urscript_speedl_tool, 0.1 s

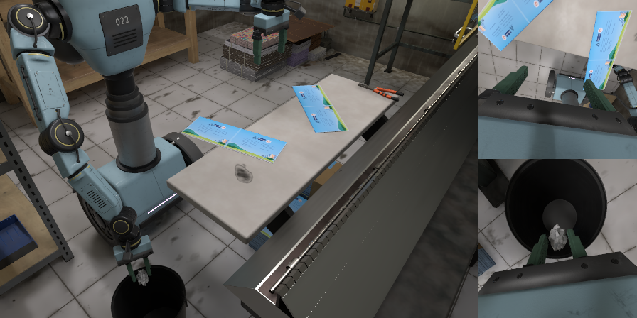R -318 990 596, 15 94 -30, -90 0 -44, 39. L 97 403 995, 0 100 0, -67 0 -75, 110. Camera 1315, 0 64 77, 100 0 0

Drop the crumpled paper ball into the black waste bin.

speedl(in_tool([0.000, 0.000, 0.000, 0.00, 0.00, 0.00]), a=5) # right
rq_move(91) # right
speedl(in_tool([0.000, 0.000, 0.000, 0.00, 0.00, 0.00]), a=5) # left
rq_move(0) # left
